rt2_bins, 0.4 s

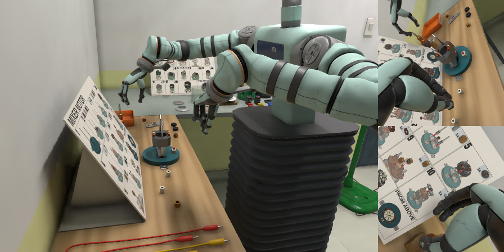R 570 -68 176, 0 -2 -100, 95 32 -1, 34, tips 13 15 104, 20 62 105, 6 62 105. L 398 251 187, 0 0 -100, -47 88 0, 0, tips 11 -35 105, 14 -43 106, 5 -37 60. Base. Camera 587 888 452, -21 -91 -36, -98 21 4

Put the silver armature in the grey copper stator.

0 157 92 129 130 128 157 152 128 127 129 128 130 128 128 130 128 128 128 128 128 128 128 254 128 128 128 128 128 128 128 128 128 128 128 128
